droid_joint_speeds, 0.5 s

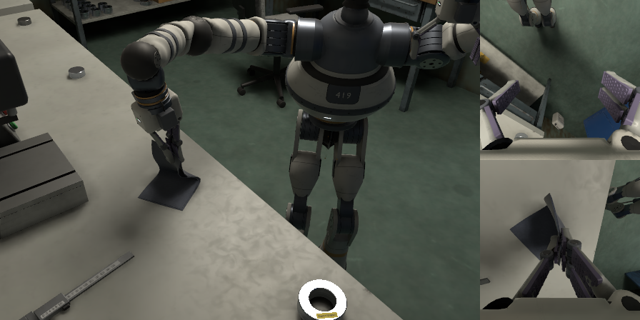R joints 128 40 70 39 -67 -108 -45, 484 -390 79, -13 13 -98, -70 69 18, 3. L joints 157 45 90 107 -42 -112 72, 259 180 234, 0 0 -100, 0 100 0, 120. Torso joints 414. Camera 1208 -150 642, -79 -10 -61, -13 99 1

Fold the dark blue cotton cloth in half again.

[-0.10, -0.11, -0.01, -0.30, 0.03, -0.04, -0.18, 1.00, 0.00, 0.00, 0.00, 0.00, 0.00, 0.00, 0.00, 0.00, 0.000]
